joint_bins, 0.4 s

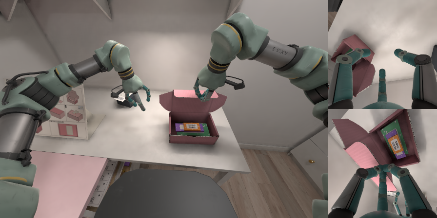R joints 104 34 -77 108 -133 125 89, 507 -144 243, 30 1 -95, -49 86 -15, 0, tips 0 -4 146, 5 5 146, -5 5 146. L joints 94 35 -78 91 -114 111 102, 534 133 170, 0 -26 -97, 17 95 -25, 63, tips 0 40 147, 34 -20 147, -34 -20 147. Torso joints 256. Base. Camera 109 4 519, 75 3 -67, 5 -100 0

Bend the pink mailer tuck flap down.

113 133 124 151 102 113 149 69 128 128 128 128 128 128 128 128 128 128 128 128 128 128 128 128 114 128 128 128 128 128 128 128 128 128 128 128 128 128
